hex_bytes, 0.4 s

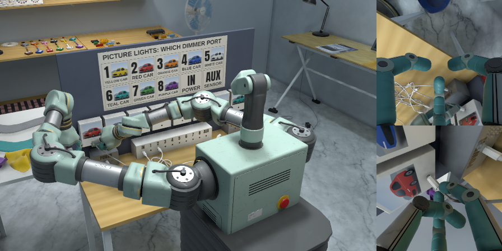R -373 794 1332, -70 58 42, -3 56 -83, 15, tips 0 28 101, 9 3 147, -8 4 148. L -426 756 1133, 0 100 0, -100 0 -2, 28, tips 0 22 132, 19 -11 132, -19 -11 133. Base. Camera 924, 0 47 88, 100 0 0

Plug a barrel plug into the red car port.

806800805800800800EC98008008007EA8127EA81F7F67D8800800800800800800CD3800800800800800800800800800800800800
